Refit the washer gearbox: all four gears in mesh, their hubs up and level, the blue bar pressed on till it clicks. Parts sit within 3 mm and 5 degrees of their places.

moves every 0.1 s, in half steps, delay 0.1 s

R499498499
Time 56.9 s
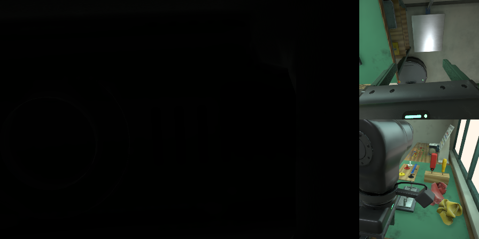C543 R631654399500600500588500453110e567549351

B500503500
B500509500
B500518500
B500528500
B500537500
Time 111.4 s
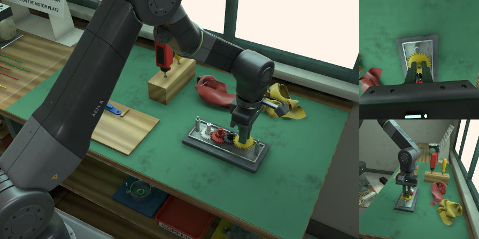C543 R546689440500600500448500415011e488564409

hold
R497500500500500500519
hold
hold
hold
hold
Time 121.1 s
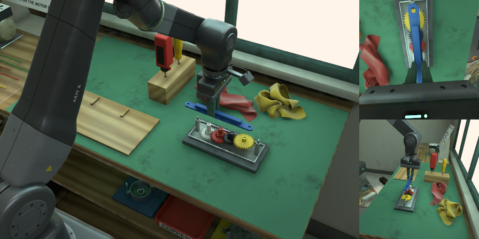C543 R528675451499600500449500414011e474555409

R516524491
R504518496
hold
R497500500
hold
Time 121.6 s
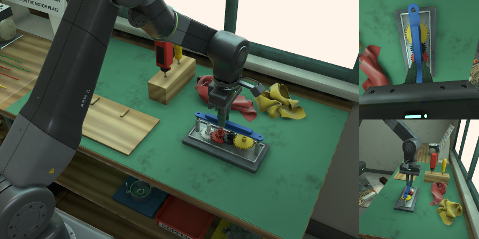C543 R531680449500600500449500414011e477557410

hold
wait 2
R494500500
hold
R497498500
hold
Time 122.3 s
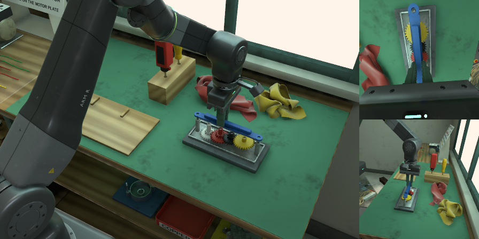C543 R531681449500600500449500414011e476557410

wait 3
R500500497
R499504496
R499508496
R499510499
R499508499
R499508499
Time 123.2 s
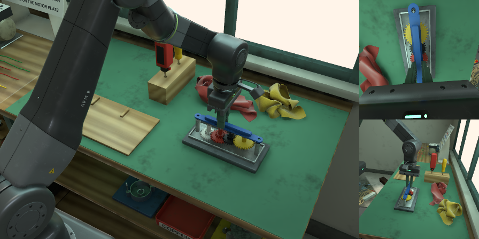C543 R531683449500600500449500414011e477558411

R497510497
R500512497
R499506499
hold
hold
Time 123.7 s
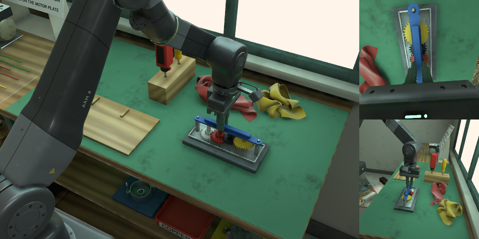C543 R531685449500600500449500414011e478559412

hold
R499504496
R497506497
R497508497
R499510496
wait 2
R500506497
R500504497
R499500499
R497498497
R497496497
R500494497
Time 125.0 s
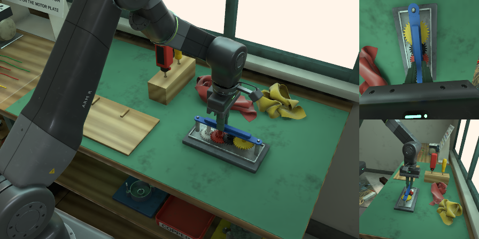C543 R531685449500600500449500414011e478559412

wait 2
R500494497500500500529
R499494499500500500533
R499488499
R497478497500500500536
R496462496
R495452494500500500518
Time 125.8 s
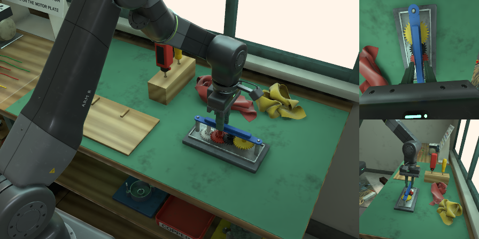C543 R531681449500600500449500414043e476557410

R489438491
R480428483500500500503
R466430474
R459440467500500500504
R459454467
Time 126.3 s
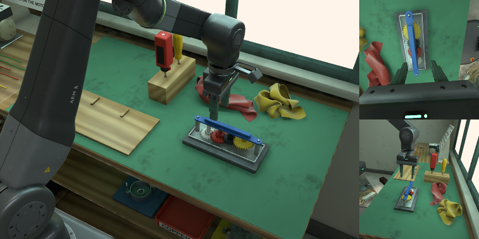C543 R525664444501600500449501414057e466545400

R465468473499500501503
R475482482
R484490488
hold
hold
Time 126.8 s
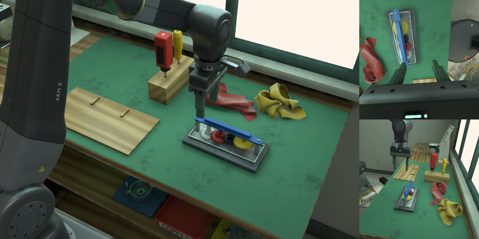C543 R518658439500600500449500414060e461541394

hold
R501502501500500500497
R508506506500500500493
R519516515
R529526523500500500484
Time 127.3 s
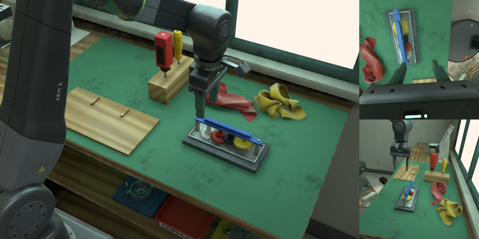C543 R520659440500600499449499414060e464543397

R537538532
R539550535501500499491
R533564527
R522570518501500499495
R512564511
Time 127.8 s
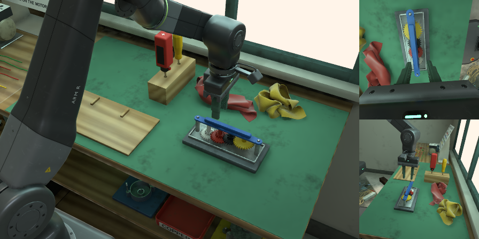C543 R529674448500600500449499414030e474554408

R506550503
R501534499
R500520500
hold
R499500499500500500497
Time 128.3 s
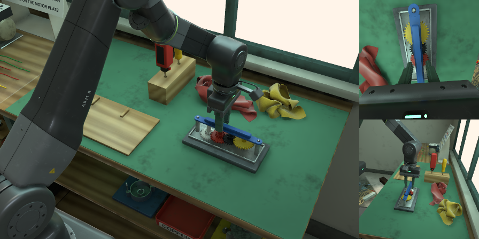C543 R531684449500600500449500414030e478559412

hold
hold
R497498500500500500497
hold
hold
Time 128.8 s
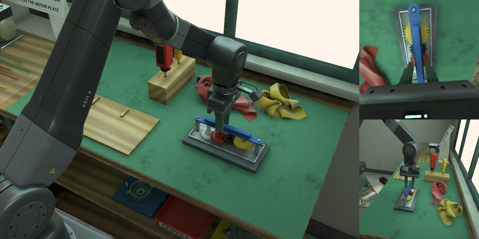C543 R531684449500600500449500414027e478559412

hold
R499498499500500500473
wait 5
R499500499
R499502499
R499504499
R499506499
R499508499
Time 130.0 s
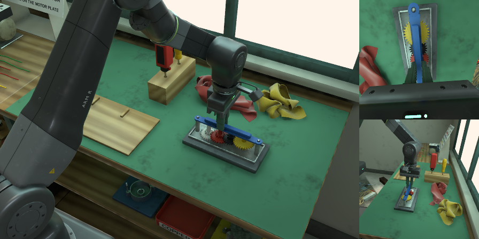C543 R531685449500600500449500414011e478559412

R499508499
R499508499
hold
hold
R499506499
R499502499
R499500499
R499496499
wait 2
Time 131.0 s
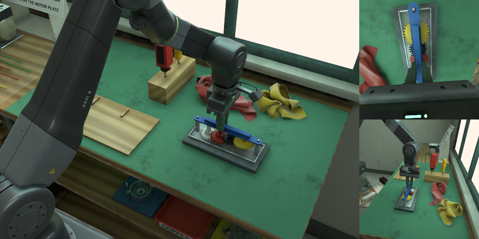C543 R531685449500600500449500414011e478559412

hold
hold
R500494497
hold
hold
hold
R499496499500500500533
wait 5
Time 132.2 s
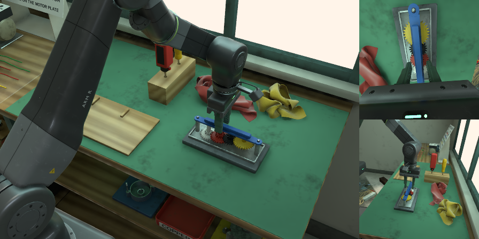C543 R531684449500600500449500414044e478559412

hold
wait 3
R497502500
hold
hold
hold
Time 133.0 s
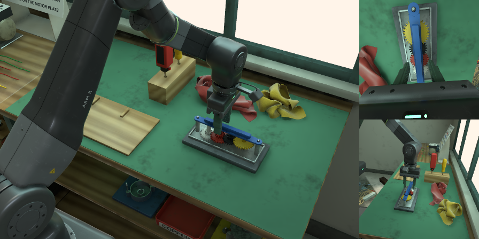C543 R531685449500600500449500414044e478559412

R499490499
R497480497
R496464496
R492448491
R484432485
R473422476
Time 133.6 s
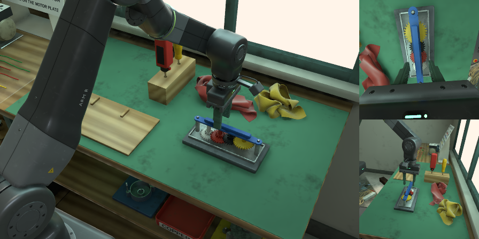C543 R530676448500600500449500414044e473553406

R461426465
R453438457
R452456459
R459472467
R471486477
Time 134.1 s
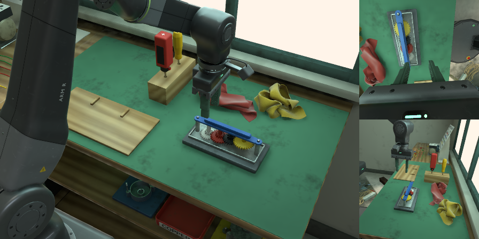C543 R519659438500600500449500414044e461541394

R484492485
R490496492
hold
R499500499
hold
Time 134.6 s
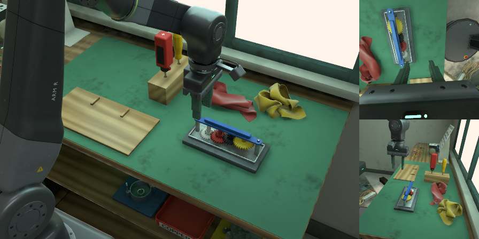C543 R516658436500600500449500414044e460539392

hold
hold
hold
hold
hold
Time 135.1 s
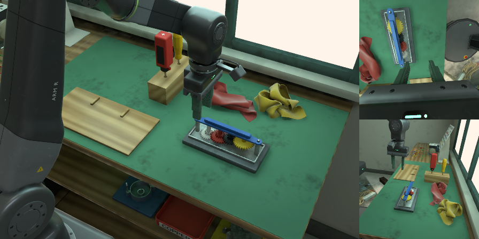C543 R516658436500600500449500414044e460539392

hold
hold
hold
hold
hold
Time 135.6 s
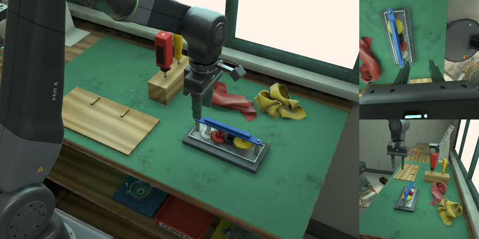C543 R516658436500600500449500414044e460540392

done
